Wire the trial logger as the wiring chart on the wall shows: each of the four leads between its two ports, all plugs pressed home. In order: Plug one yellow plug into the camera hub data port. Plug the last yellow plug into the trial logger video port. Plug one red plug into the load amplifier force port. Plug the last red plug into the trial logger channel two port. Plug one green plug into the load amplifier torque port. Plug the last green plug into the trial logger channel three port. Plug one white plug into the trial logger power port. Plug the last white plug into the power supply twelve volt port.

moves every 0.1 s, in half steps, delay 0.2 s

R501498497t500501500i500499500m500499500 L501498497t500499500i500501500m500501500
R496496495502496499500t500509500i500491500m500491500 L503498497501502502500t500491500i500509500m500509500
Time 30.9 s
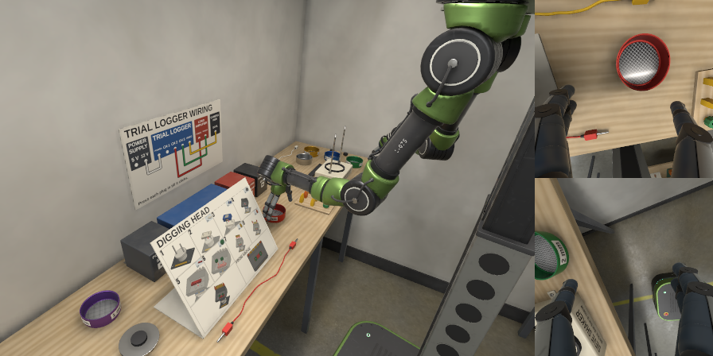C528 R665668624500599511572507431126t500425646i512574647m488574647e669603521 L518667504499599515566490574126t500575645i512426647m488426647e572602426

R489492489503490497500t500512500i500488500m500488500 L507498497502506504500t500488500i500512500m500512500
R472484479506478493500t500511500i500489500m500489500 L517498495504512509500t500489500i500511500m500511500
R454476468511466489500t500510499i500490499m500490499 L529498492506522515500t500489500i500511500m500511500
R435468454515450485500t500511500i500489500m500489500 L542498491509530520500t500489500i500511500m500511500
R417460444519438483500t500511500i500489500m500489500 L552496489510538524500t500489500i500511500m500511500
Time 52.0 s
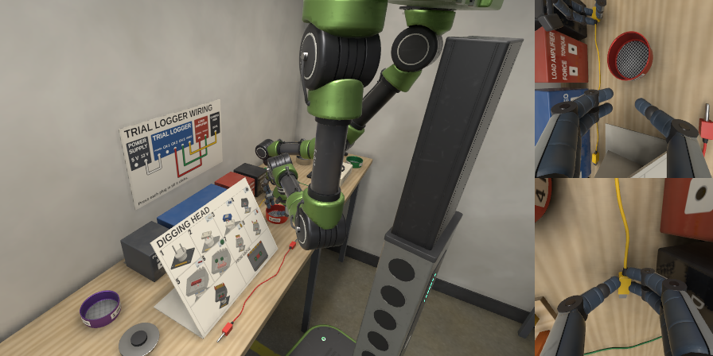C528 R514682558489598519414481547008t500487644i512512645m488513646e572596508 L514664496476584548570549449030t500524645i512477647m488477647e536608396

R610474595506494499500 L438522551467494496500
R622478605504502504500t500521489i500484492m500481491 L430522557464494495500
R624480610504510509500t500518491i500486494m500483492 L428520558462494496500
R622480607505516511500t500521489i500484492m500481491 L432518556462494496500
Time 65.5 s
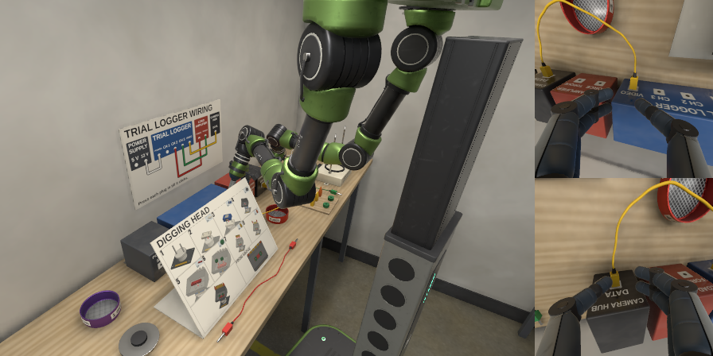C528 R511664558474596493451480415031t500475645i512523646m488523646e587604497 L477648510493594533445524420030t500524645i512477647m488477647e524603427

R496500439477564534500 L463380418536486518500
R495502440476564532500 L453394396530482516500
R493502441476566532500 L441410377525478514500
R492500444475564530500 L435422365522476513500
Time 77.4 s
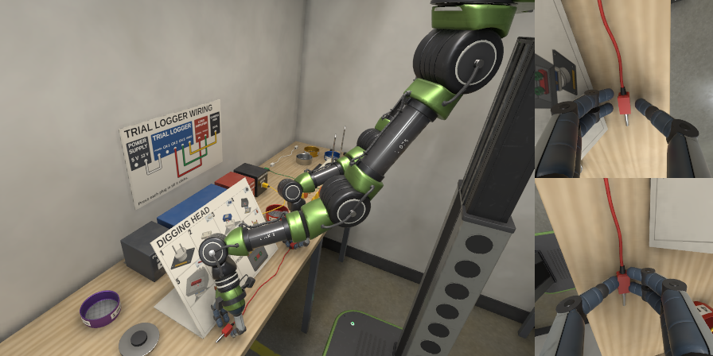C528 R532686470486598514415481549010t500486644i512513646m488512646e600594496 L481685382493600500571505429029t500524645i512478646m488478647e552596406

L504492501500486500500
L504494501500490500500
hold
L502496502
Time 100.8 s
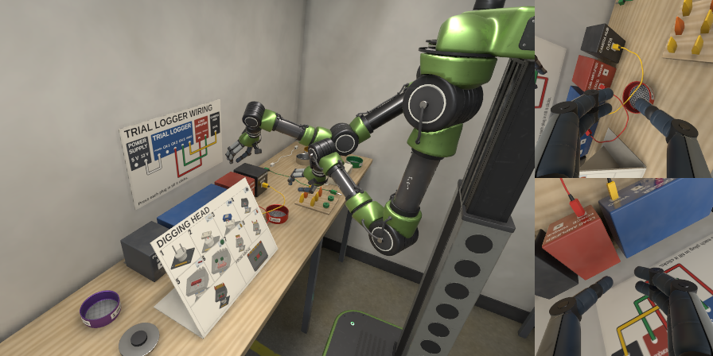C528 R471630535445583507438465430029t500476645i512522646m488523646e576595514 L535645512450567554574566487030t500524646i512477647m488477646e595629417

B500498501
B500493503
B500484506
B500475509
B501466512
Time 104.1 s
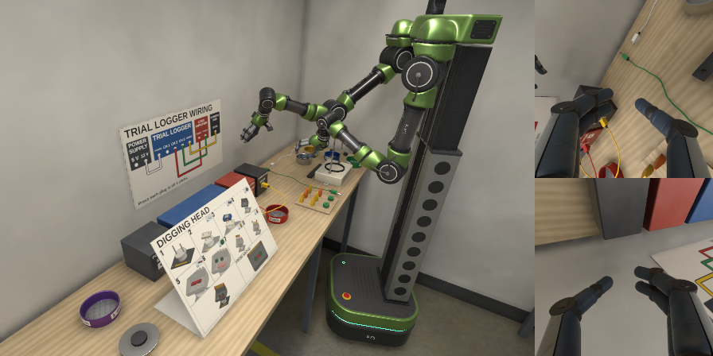C528 R478631599446583490462465415029t500476645i512522646m488523646e586596609 L547646596436568536575565509030t500524646i512477647m488477646e634629522

hold
hold
hold
hold
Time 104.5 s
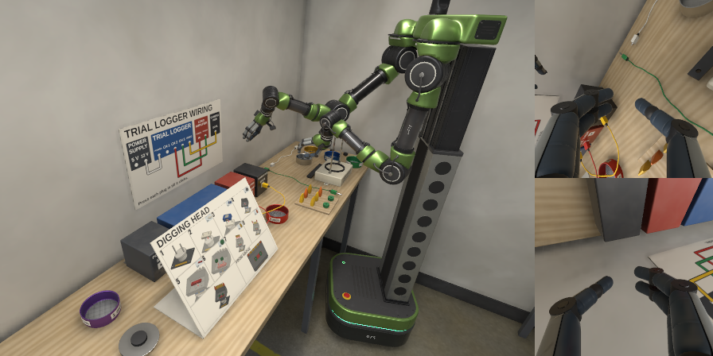C528 R482628596445583490462465414029t500476645i512522646m488523646e587595609 L551644593435567537574566510030t500524646i512477647m488477646e634629522

hold
hold
hold
hold
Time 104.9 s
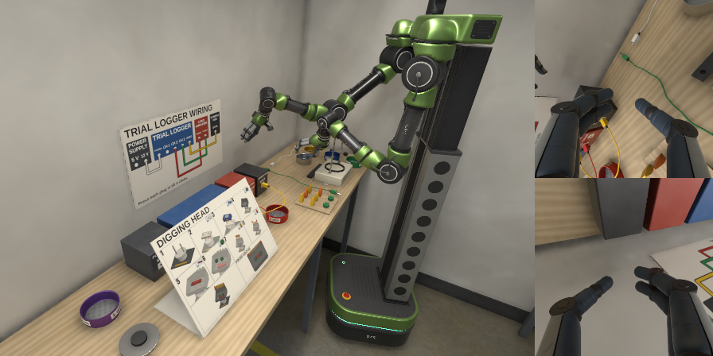C528 R480630597445583490462465415029t500476645i512522646m488523646e587596609 L549645595436567537575566510030t500524646i512477647m488477646e634629522

hold
hold
R505506507500500498500 L506504499500496496500
R513512511498500496500 L517508494501490492500
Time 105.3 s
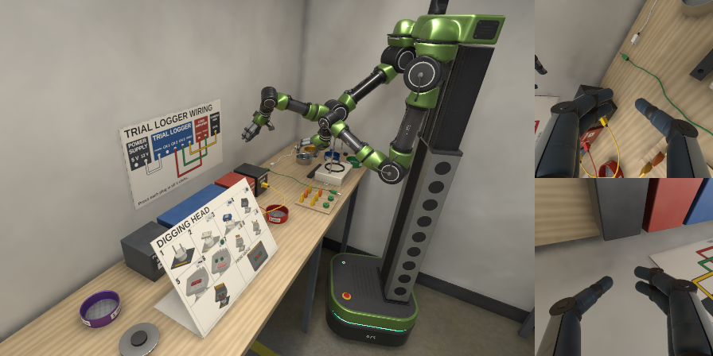C528 R481629597445583490462465414029t500476645i512522646m488523646e587595609 L549645594436567537574566510030t500524646i512477647m488477646e634629522

R521528525499502490500 L532518487502480484500
R530544538498502484500 L544530481501470474500
R538564553498502478500 L557542472502460464500
R545578563497502473500 L568552467501452456500
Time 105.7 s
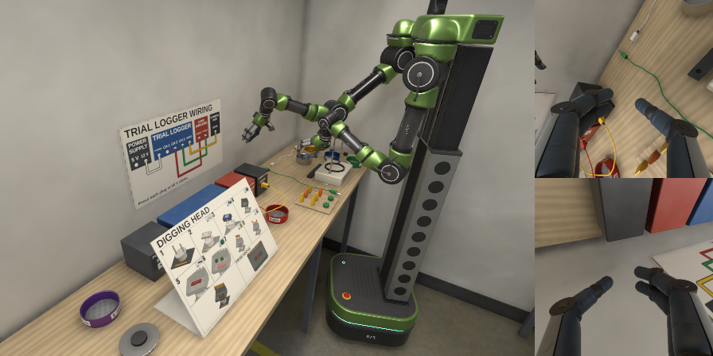C528 R482632599447585490461466415029t500476645i512522646m488523646e587596610 L551647593437570533577562514030t500524646i512477647m488477646e636629521

R551588570497504472500 L576558464499446452500
R554588574497504470500 L581558463500442450500
R556588575497504470500 L583558461498442449500
R556588573497504470500 L583558461496442449500
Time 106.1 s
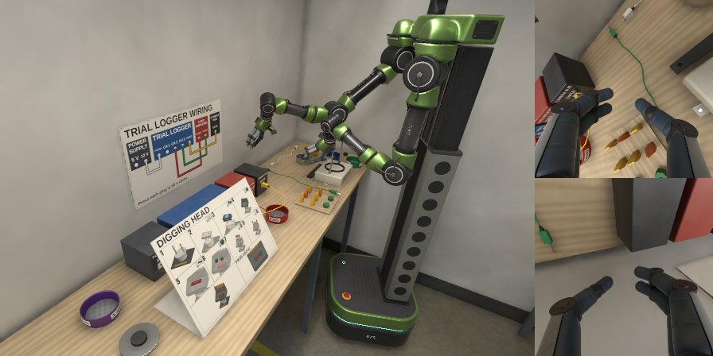C528 R489644608459591490455470416029t500476645i512522646m488523646e588599615 L561655588447583519583544535030t500524646i512477647m488477646e639629518

R556588573497504472500 L583558463494442449500
R554586571497504473500 L582556465494442449500
R555582569498504480500 L578552466493444451500
R551576564500502484500 L574548468493448453500
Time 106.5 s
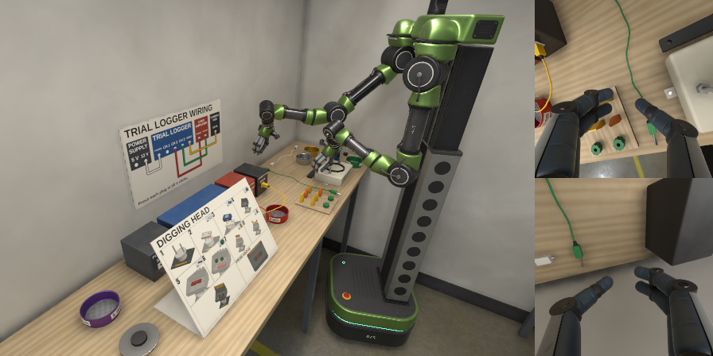C528 R497657619474596489449477417029t500476645i512522646m488523646e589600621 L574664582467594505577524559030t500524646i512477647m488477646e643629515

R548566554501502490500 L563540473493456459500
R539552545503502494500 L555532476494464465500
R531538532 L540524484495474475500
R522526521502502500500 L527516489496482483500
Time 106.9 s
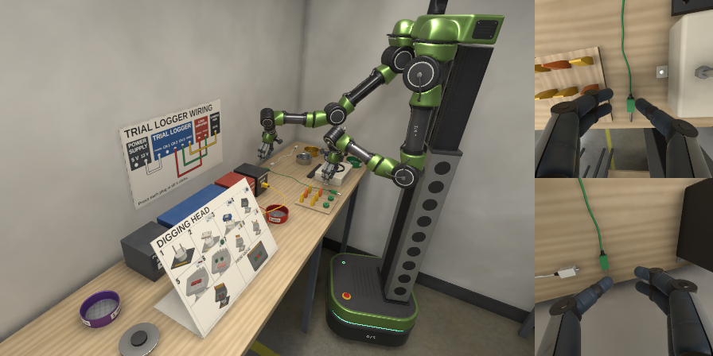C528 R504669629482598489446481418029t500476645i512522646m488523646e592604625 L586671577491599495563509577030t500524646i512477647m488477646e646629512

R513514511
hold
hold
hold
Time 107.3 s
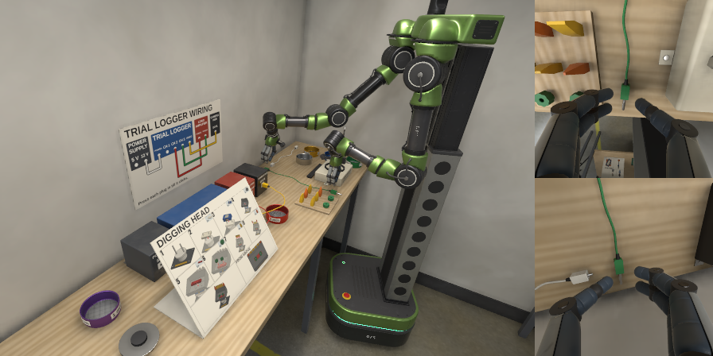C528 R508673632482598490445482418029t500476645i512522646m488523646e594606626 L590674576501600493555505583030t500524646i512477647m488477646e647628512

hold
R504512500 L504514498
R504528500 L506528497
R504544500 L508544497
R504550500 L508550497500498500500
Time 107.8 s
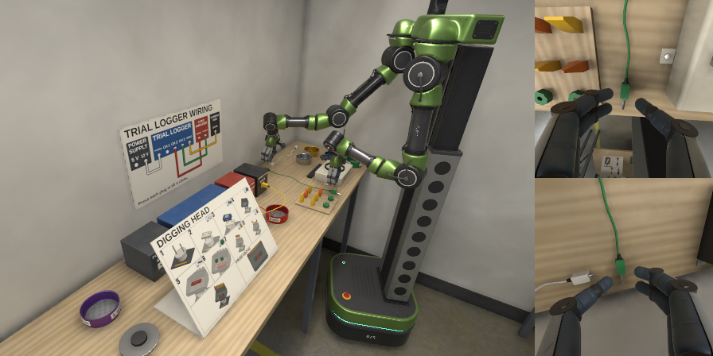C528 R508674632482598490445482418029t500476645i512522646m488523646e594606626 L590675575501600493555505583030t500524646i512477647m488477646e647628511

R502548498 L506550499
R502544498 L504544498
R500534498 L504536498
R500526498 L502528498
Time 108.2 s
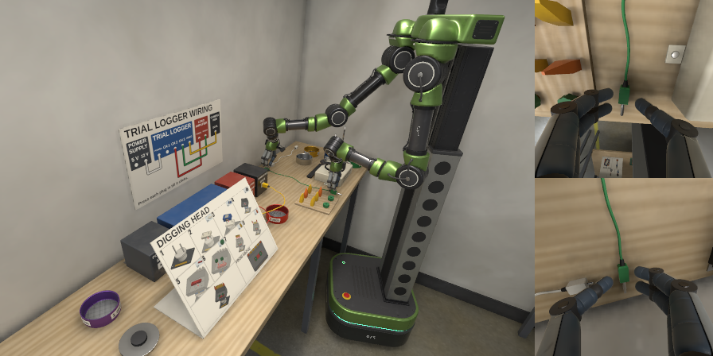C528 R508682632482598490445482418029t500476645i512522646m488523646e592604626 L591682575502600493555505584030t500524646i512477647m488477646e648628511

hold
R502508500
hold
Rt500503500i500497500m500497500 Lt500496500i500504500m500503500
